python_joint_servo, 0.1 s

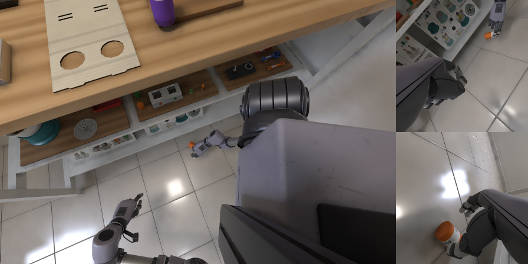R joints -24 10 52 -61 27 6, 205 -289 65, 34 -24 -91, 51 86 -4, 72, tips 15 4 125, 24 90 125, 5 91 126, -11 40 66, -27 37 59. L joints 11 0 79 -151 86 97, 444 90 293, -2 14 -99, -14 98 14, 0, tips 33 -78 95, 26 -110 121, 5 -40 64, -11 -38 59, -27 -36 55. Torso joints 8. Base. Camera 168 -54 1093, 5 -34 -94, -99 -14 0
right.servo_j([-0.423, 0.167, 0.901, -1.066, 0.469, 0.103])
right.gripper.move(0.072)
right.move_thumb(0.015, 0.004, 0.125)
right.move_index(0.024, 0.090, 0.125)
right.move_middle(0.005, 0.091, 0.126)
right.move_ring(-0.011, 0.040, 0.066)
right.move_little(-0.027, 0.037, 0.059)
left.servo_j([0.196, 0.000, 1.382, -2.640, 1.508, 1.696])
left.gripper.move(0.000)
left.move_thumb(0.033, -0.078, 0.095)
left.move_index(0.026, -0.110, 0.121)
left.move_middle(0.005, -0.040, 0.064)
left.move_ring(-0.011, -0.038, 0.059)
left.move_little(-0.027, -0.036, 0.055)
torso.move(0.008)
base.move(0.000, 0.000, 0.000)

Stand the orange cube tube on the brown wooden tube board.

right.servo_j([-0.424, 0.167, 0.903, -1.067, 0.467, 0.103])
right.move_index(0.025, 0.090, 0.125)
left.servo_j([0.197, 0.000, 1.380, -2.640, 1.507, 1.695])
left.move_thumb(0.033, -0.079, 0.095)
left.move_index(0.026, -0.110, 0.122)
left.move_ring(-0.012, -0.038, 0.059)
